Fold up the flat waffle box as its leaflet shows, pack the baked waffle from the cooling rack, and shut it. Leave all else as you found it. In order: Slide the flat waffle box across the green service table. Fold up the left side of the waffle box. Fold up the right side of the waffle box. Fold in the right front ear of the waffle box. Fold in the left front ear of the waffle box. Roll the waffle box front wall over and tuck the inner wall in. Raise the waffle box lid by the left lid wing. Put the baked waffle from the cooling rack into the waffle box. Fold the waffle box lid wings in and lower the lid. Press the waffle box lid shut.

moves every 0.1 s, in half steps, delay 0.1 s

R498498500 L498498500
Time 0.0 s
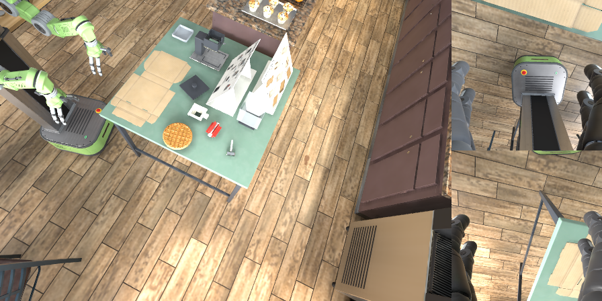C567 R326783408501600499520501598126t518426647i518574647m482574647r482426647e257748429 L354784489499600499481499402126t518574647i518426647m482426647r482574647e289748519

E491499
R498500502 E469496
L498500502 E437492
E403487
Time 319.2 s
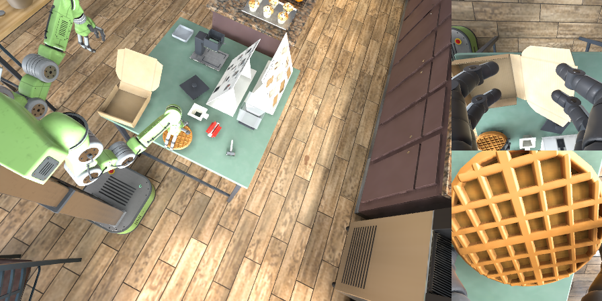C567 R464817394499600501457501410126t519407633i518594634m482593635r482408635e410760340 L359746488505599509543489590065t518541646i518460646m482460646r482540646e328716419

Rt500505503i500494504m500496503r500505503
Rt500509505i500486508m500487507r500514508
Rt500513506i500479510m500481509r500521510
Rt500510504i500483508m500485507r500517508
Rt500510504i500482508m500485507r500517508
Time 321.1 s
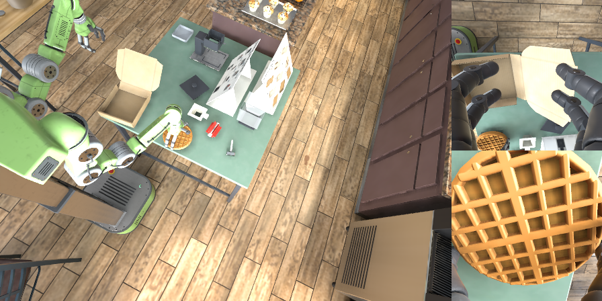C567 R464816394499600501457500410126t519411636i518590636m482589637r482410636e410759340 L359746488505599509543489590065t518541646i518460646m482460646r482540646e328716419

R499488498
R499486498
R497484499
R499482498
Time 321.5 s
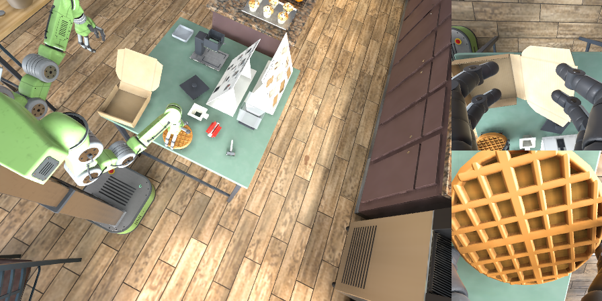C567 R464814394499600501457500410126t519412636i518590636m482589637r482410636e411759340 L359746488505599509543489590065t518541646i518460646m482460646r482540646e328716419

R499484498
R500490500
hold
Ri500479510r500517508
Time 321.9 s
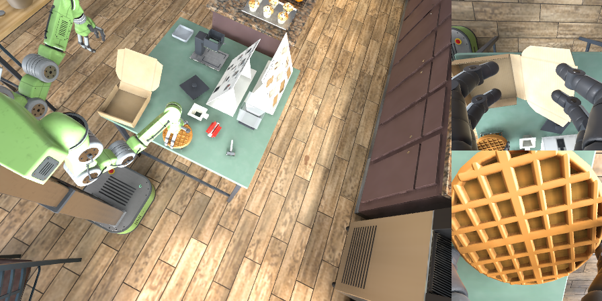C567 R464812394499600501457500410126t519412636i518590636m482589637r482410636e411758340 L359746488505599509543489590065t518541646i518460646m482460646r482540646e328716419

hold
hold
R487486506500502500500
R477474513500506500500
R474468515500508500500
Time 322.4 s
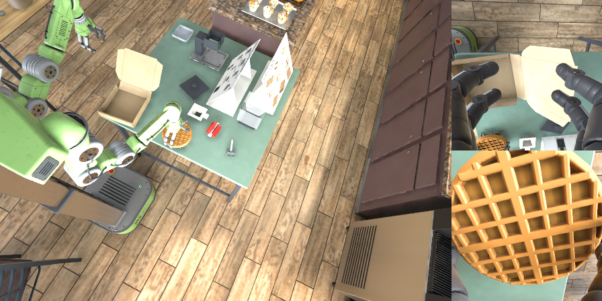C567 R462809396499600501455500411126t519411636i518590636m482589637r482410636e410757340 L359746488505599509543489590065t518541646i518460646m482460646r482540646e328716419

R472470516500508500500
R471472518500508500500
R465476519500508500500
R456482523500512500500
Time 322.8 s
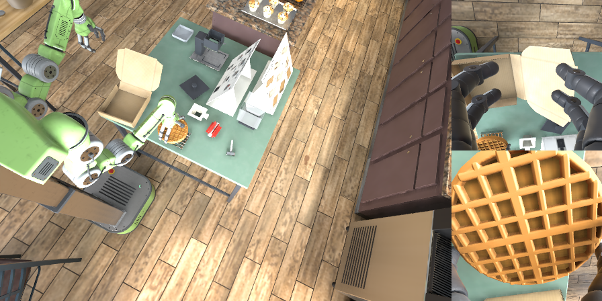C567 R456804400499600501450501413126t519411636i518590636m482589637r482410636e409755341 L359746488505599509543489590065t518541646i518460646m482460646r482540646e328716419

R447488528501514502500
R439492531501514502500
R435494531500516500500
R435496531500516500500
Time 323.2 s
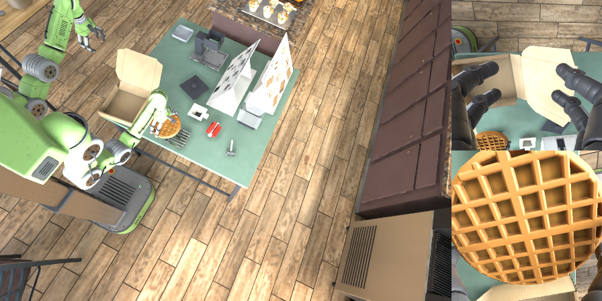C567 R444802407500600501440501420126t519411636i518590636m482589637r482410636e406756342 L359746488505599509543489590065t518541646i518460646m482460646r482540646e328716419

R435498531501516502500
R434498534501516502500
R433498532501514502500
R434496534501514502500t499512506r500516508
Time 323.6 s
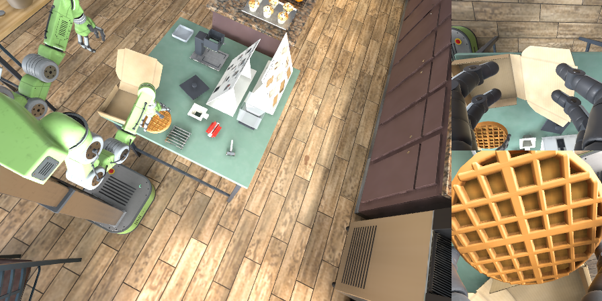C567 R430802414499600501432500427126t519411636i518590636m482589637r482410636e403757344 L359746488505599509543489590065t518541646i518460646m482460646r482540646e328716419

R434496534501516502500
R436494533500516500500
R436494533500516500500
R436494533501516502500
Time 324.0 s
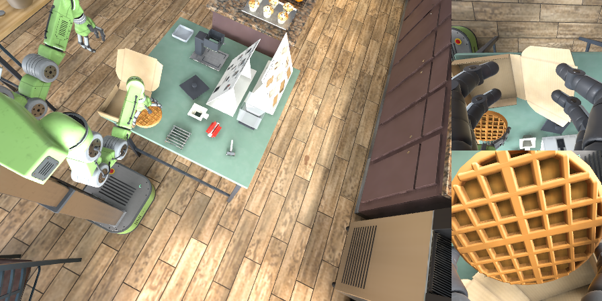C567 R418801421500600501424500435126t519411636i518590636m482589637r482410636e401758347 L359746488505599509543489590065t518541646i518460646m482460646r482540646e328716418

R439494529501514502500
R441496530503514501500
R444498531503516501500
R449500529500512500500
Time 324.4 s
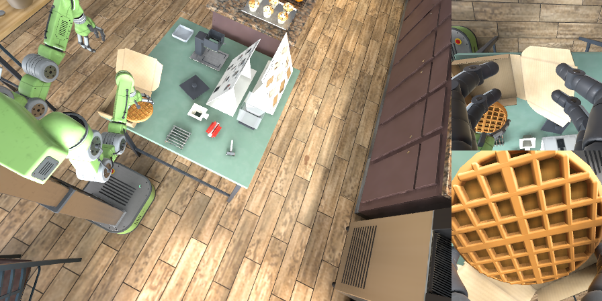C567 R403801429500600501416501445126t519411636i518590636m482588637r482410636e398759354 L359746488505599509543489590065t518541646i518460646m482460646r482540646e328716418

R457502525500508500500
R461504521501506502500
R465502519503506501500
R464502517503506501500
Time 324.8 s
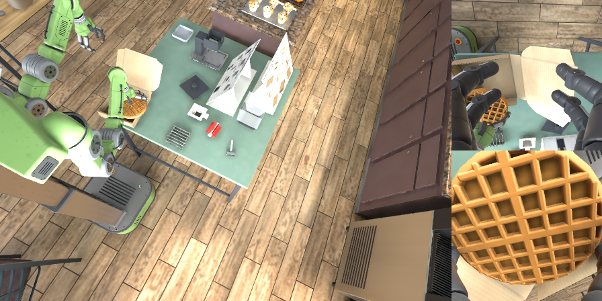C567 R395802435500600501413501450126t519411636i518590636m482588637r482410636e396759359 L359746488505599509543489590065t518541646i518460646m482460646r482540646e328716418

R464502517501506502500
R464504517500506500500t500512506m500485507r500516508
R465504519500506500500
R468506517501506502500
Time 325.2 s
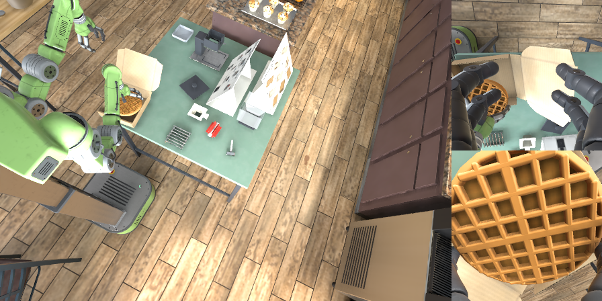C567 R387803439500600501411500454126t519411636i518590636m482588637r482410636e393759364 L359746488505599509543489590065t518541646i518460646m482460646r482540646e328716418

R473506513503506501500
R479512508502504499500
R488518503
R496522500
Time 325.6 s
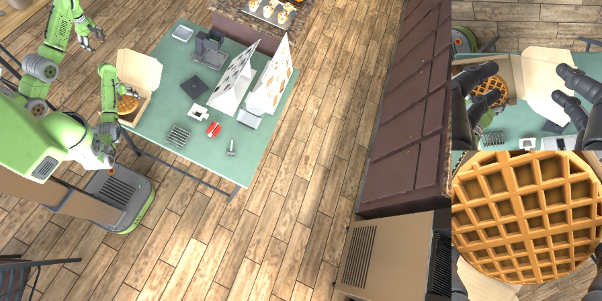C567 R383806442500600501410501457126t519411636i518590636m482588637r482410636e391759366 L359746488505599509543489590065t518541646i518460646m482460646r482540646e328716418

R497522499501500502500
R500524500
R502524499
R501524497
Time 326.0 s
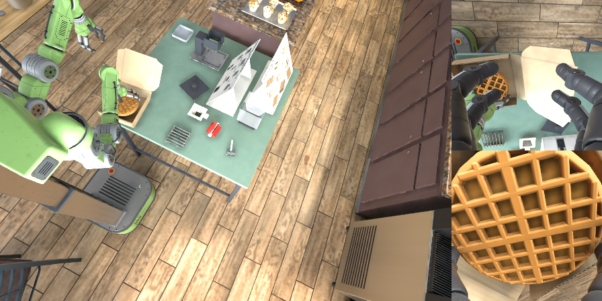C567 R382811442500600501410500457126t519411636i518590636m482588637r482410636e391761366 L359746488505599509543489590065t518541646i518460646m482460646r482540646e328716418

R501524497
R501524497
R501522497
R501512497
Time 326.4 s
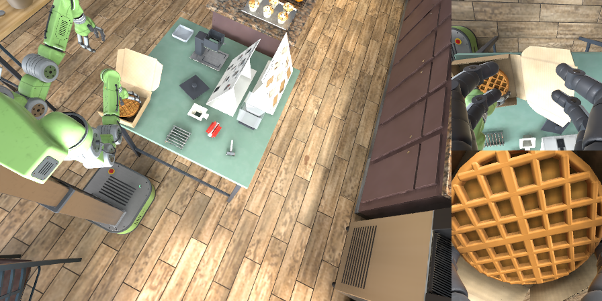C567 R382817442500600501410500457126t519411636i518590636m482588637r482410636e391764365 L359746488505599509543489590065t518541646i518460646m482460646r482540646e328716418

hold
R499498498
R499498498
Rt499513506r500515507
R501500497
R501502497
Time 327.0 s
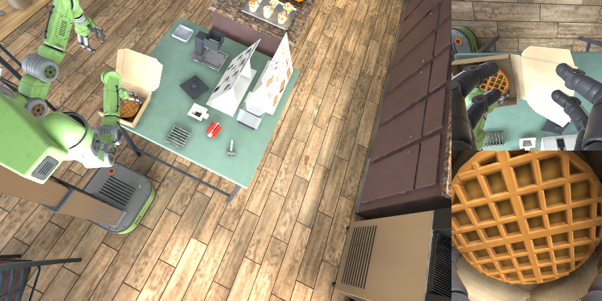C567 R382818442500600501410500457126t519411636i518590636m482588637r482410636e391764365 L359746488505599509543489590065t518541646i518460646m482460646r482540646e328716418

R501502497
R499502498
R499504498
R501504497
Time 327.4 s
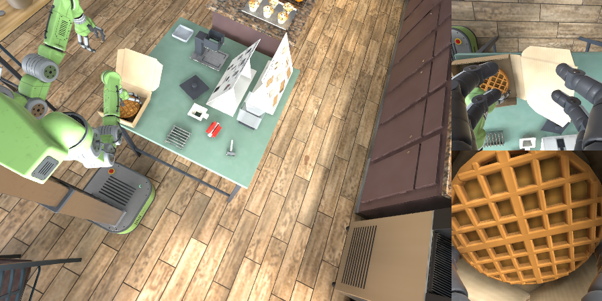C567 R382819442500600501410500457126t519411636i518590636m482588637r482410636e391764365 L359746488505599509543489590065t518541646i518460646m482460646r482540646e328716418

R501504497
R501504497
R498504496
R498504496
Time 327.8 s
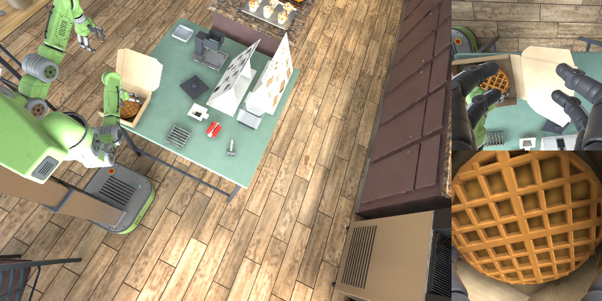C567 R382820442500600501410500457126t519411636i518590636m482588637r482410636e391764365 L359746488505599509543489590065t518541646i518460646m482460646r482540646e328716418

R499504498
R501504497
R501498497
hold
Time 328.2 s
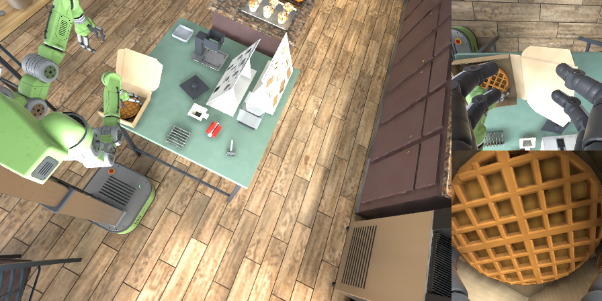C567 R382821442500600501410500457126t519411636i518590636m482588637r482410636e391765365 L359746488505599509543489590065t518541646i518460646m482460646r482540646e328716418

hold
hold
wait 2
R501500497 L507510514500498500500t500499500i500502500m500502500r500498500
R501502497 L515522535498496501500t500493499i500509499m500509499r500490499e514502533
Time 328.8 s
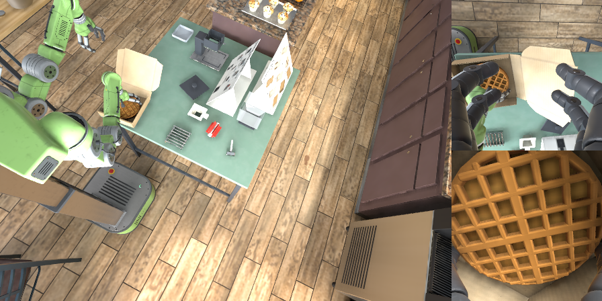C567 R382821442500600501410500457126t519411636i518590636m482589637r482410636e391765365 L359746488505599509543489590065t518541646i518460646m482460646r482540646e328716418

L517528545498494501500t500498500i500502500m500502500r500498500
R502504499 L517528545500494500500t500495500i500504500m500504500r500496500
R501506497 L518528542t500495500i500507500m500507500r500493500
L518526542502496499500t500487498i500518497m500518497r500481497
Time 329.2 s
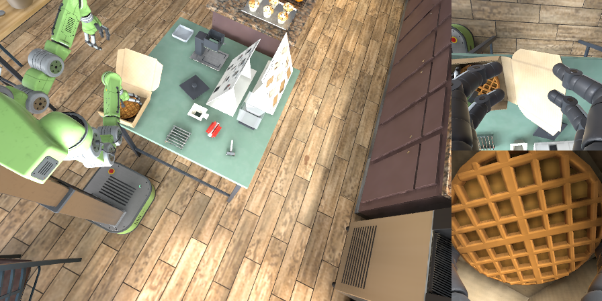C567 R382821442500600502410500457126t519411636i518590636m482589637r482410636e391764365 L363753499504600507539492591053t518535646i518466646m482466646r482534646e332717428

L520528546500494500500t500497500i500503500m500503500r500497500
L519528549500494500500t500496500i500505500m500505500r500495500
L518526547502494499500t500501502i500495502m500495502r500505502
L516524543502494499500t500499501i500500501m500500501r500500501
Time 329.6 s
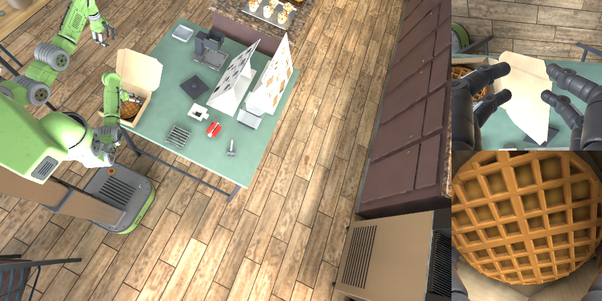C567 R382821442499600502410500457126t519411636i518590636m482589637r482410636e391764365 L367759509503600506536493593039t518529646i518474646m482474646r482526646e336716437

L514524540502494499500t500499500i500503500m500503500r500497500
L513524536502496499500t500492498i500513497m500513497r500488497
L510526526502498499500t500497499i500503499m500503499r500496499
L509528518t500500501i500497501m500497501r500503501
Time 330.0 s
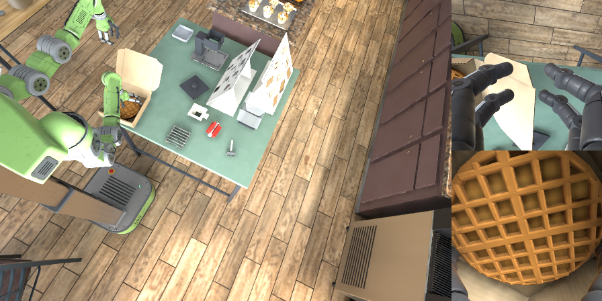C567 R382821442499600502410500457126t519411636i518590636m482589637r482410636e391765365 L370764516503600506533494594029t518525646i518479645m482479645r482521645e338713442

L506532513t500503501
Rt500514507i500478510m500486507r500514507 L504534509
L503534507
L503530507r500501500
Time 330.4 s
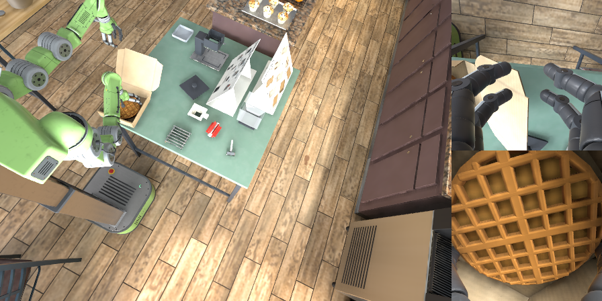C567 R382821442499600502410500457126t519411636i518590636m482589637r482410636e391765365 L371772519503600506533493594036t518527647i518474647m482474647r482526647e339711445

L502518504
hold
hold
hold
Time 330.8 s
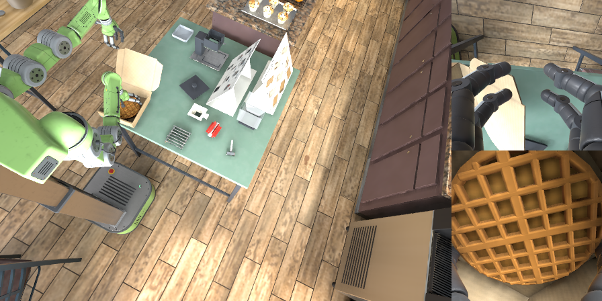C567 R382821442500600502410500457126t519411636i518590636m482589637r482410636e391765365 L371775521503600506533493594037t518527646i518474647m482474647r482526647e340709446

hold
hold
L499496494
L500496491
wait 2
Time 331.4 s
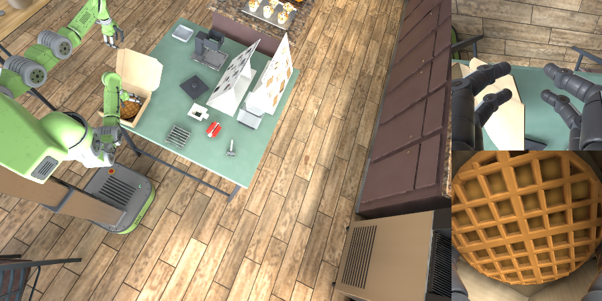C567 R382821442500600502410500457126t519411636i518590636m482589637r482410636e391764365 L372775520503600507533493594037t518527646i518474647m482474647r482526647e339711445

hold
L497508490
L495516485
L495520480
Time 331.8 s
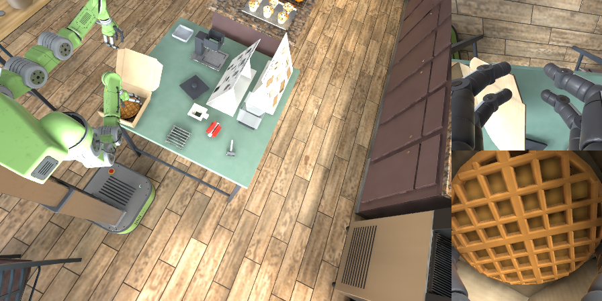C567 R382821442500600502410500457126t519411636i518590636m482589637r482410636e391764365 L371776520503600507533493594037t518527646i518474647m482474647r482526647e339712445

L496518482
L496520482
L496520482
L496520482
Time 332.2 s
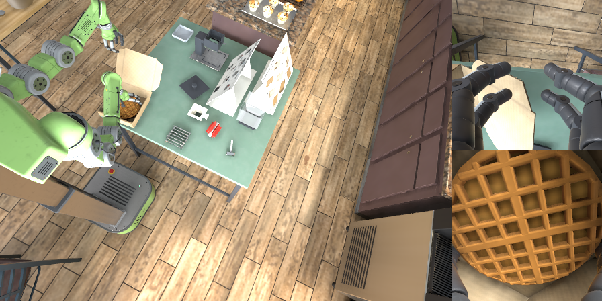C567 R382821442500600502410500457126t519411636i518590636m482589637r482410636e391764365 L371780517503600507533492594037t518527646i518474647m482474647r482526647e338721442

L496516482i500501500m500501500r500498500
L493500477t500499500r500499500
L492484473498500501500t500498500
L491476471t500496499i500506498m500506498r500495498
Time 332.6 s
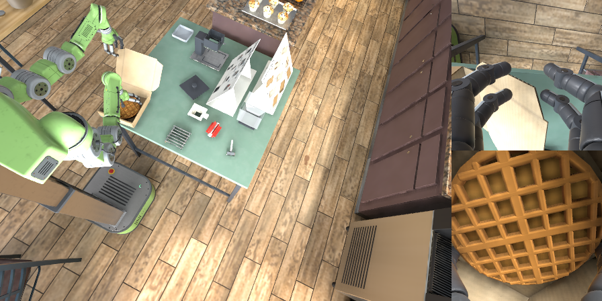C567 R382821442500600502410500457126t519411636i518590636m482589637r482410636e391764365 L369783514503600507533492594036t518526646i518474647m482474647r482525647e337727439

L492476470t500498500i500501500m500501500r500499500
L492478470498500501500t500497500i500505499m500505499r500494499
L494478469496500502500t500500501i500499501m500499501r500500501
L492478470t500498499i500505499m500505499r500495499
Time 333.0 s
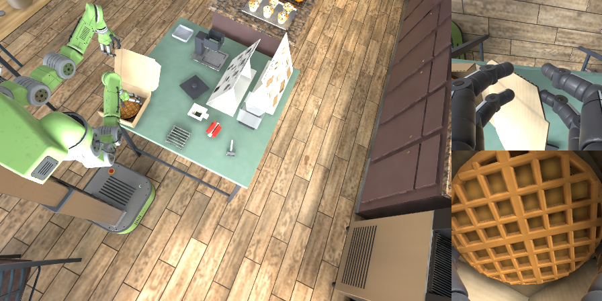C567 R382821442500600502410500457126t519411636i518590636m482589637r482410636e391764365 L367778507503600506533493594029t518523646i518478646m482478646r482522646e335731434

L492480470t500499500i500500501m500500501r500499500
Rt499514506i500477510r500513506 L492482470t500499500i500499500m500499500r500501500
L492484469496500502500i500499501m500499501r500501501
L490484469
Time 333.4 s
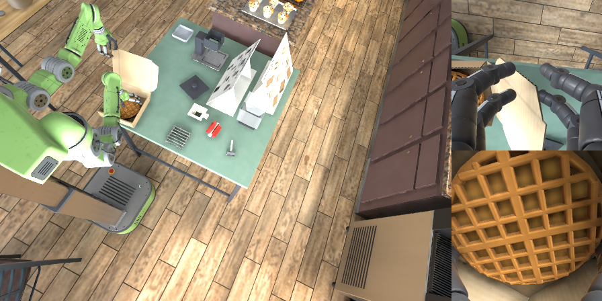C567 R382821442500600502410500457126t519411636i518590636m482589637r482410636e391764365 L365774501503600505533494594027t518522646i518478646m482478646r482522646e334732430

L487484468
L487486468498500501500t500496499i500506498m500506498r500493498
L489488468t500492498i500512496m500512496r500488496
Re500504500 L491490467496500502500t500488496i500518493m500518493r500482493e492486479
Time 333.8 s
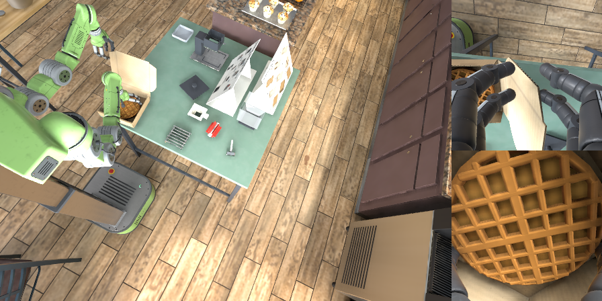C567 R382821442499600502410500457126t519412636i518590636m482589637r482410636e391764365 L363771495502600504533495594023t518520646i518481646m482481646r482520646e332733425

L491490467t500491497i500513495m500513495r500487495
Re500504500 L492492469t500505502i500492503m500492503r500507503e491482477
L491492467498500501500t500507503i500488505m500488505r500512505
L489492468t500507503m500487505r500513505
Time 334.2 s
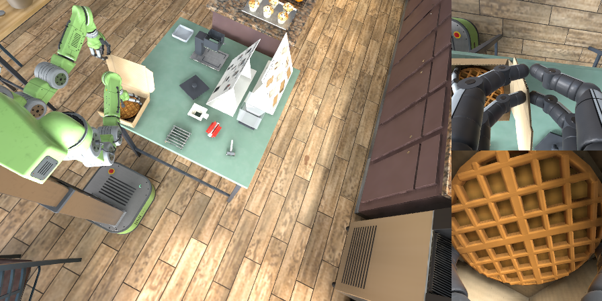C567 R382821442499600502410500457126t519412636i518590636m482589637r482410636e391765365 L361769489502600503533496594002t518511643i518493642m482492642r482510643e330731421

L490494469496500502500m500495502r500508503
L495498480m500500501
L498500492m500501499r500501500
Lr500498499
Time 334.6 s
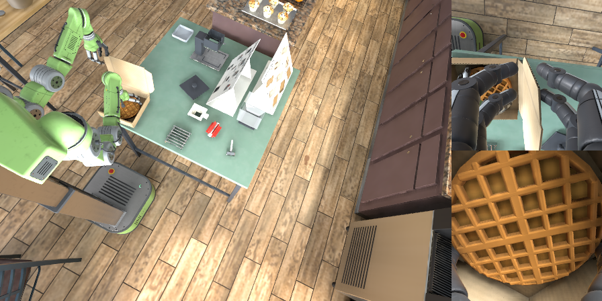C567 R382821442499600502410500457126t519412636i518590636m482589637r482410636e391765365 L359768483501600502533498594020t518518646i518482646m482481647r482524648e328730416

Lt500498500i500502501m500504500r500494499
Lt500495500i500504500m500504500r500491498
Lm500504500r500492499
Lt500495500i500505500m500505500r500493499
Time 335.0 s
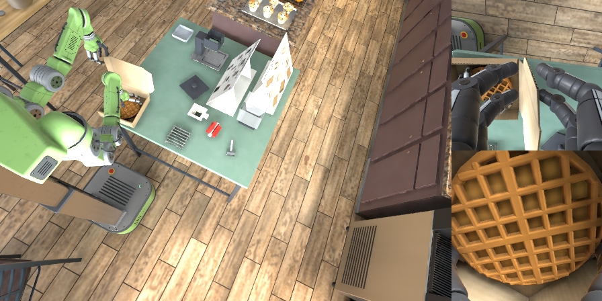C567 R382821442499600502410500457126t519412636i518590636m482589637r482410636e391765365 L359768483501600501533498594017t518517646i518483647m482484647r482520648e328730416

Rt499514507m500487506 Lt500495500i500505500m500505500r500494499
Lt500495500m500505500r500494499
Lt500495500i500505500m500505500r500494500
Lt500495500i500505500m500505500r500495500
